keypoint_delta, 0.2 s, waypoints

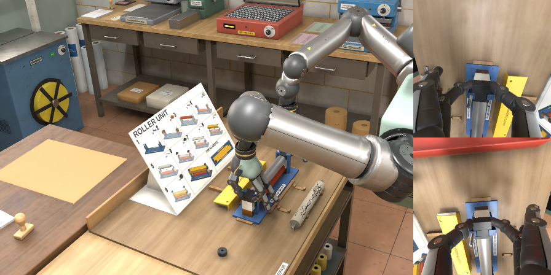R 226 871 1434, -1 100 -2, 86 -1 -51, 27, tips 0 -23 144, 23 86 142, 0 21 146, -23 79 145. L 75 871 1180, 2 100 1, -86 1 50, 27, tips 0 22 144, 23 -78 145, 0 -22 146, -23 -85 143. Base. Camera 1825, -3 49 87, 100 5 0

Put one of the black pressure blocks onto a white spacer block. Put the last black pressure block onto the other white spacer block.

R500501500511499494490499506t500499500i500501500m500500501r500501500 L500501500510499494489500506t500501500i500499500m500500501r500499499 B500500500
